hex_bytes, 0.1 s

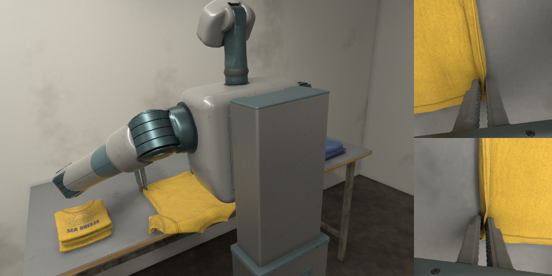R -116 652 1316, -3 100 -2, -88 -4 -48, 10. L -349 651 1172, 3 100 2, -88 4 -48, 10. Base. Camera 665, -3 34 94, 100 8 0

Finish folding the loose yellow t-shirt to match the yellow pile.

7FF80C801800800800F187FA7EE800800800800F16800800800
